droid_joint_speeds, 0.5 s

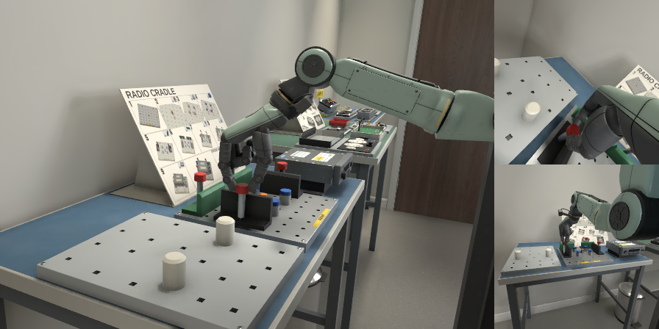R joints 49 -8 114 6 -69 -11, 398 -301 925, 0 -2 -100, 79 -61 1, 9, tips 20 36 148, 21 76 150, 8 54 76, -13 52 68. Torso joints 789. Base. Camera 737 384 1157, -44 -87 -24, -90 44 5

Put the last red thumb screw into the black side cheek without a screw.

[-0.42, 0.02, -0.03, -0.92, -0.18, 1.47, 1.00, 0.000, 0.000, 0.000, 0.000, 0.000, 0.000, 0.000, 0.000, 0.000, 0.000, 0.000, 0.000, 0.000, 0.000, 0.000, 0.000]
